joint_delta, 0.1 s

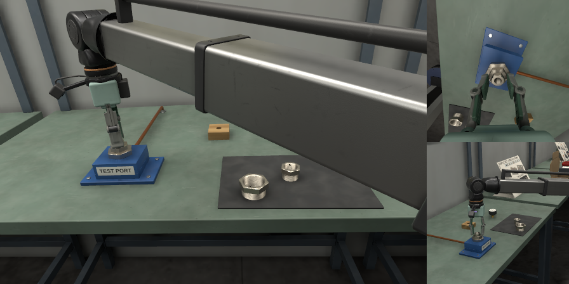R joints 41 97 217 217 0 -97 -61, 715 -586 94, 0 0 -100, 34 -94 0, 37. Torso joints 565. Base. Camera 443 -16 354, 8 -89 -44, -100 -6 -6

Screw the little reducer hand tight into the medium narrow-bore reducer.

R500500500500501500244500 B500500500
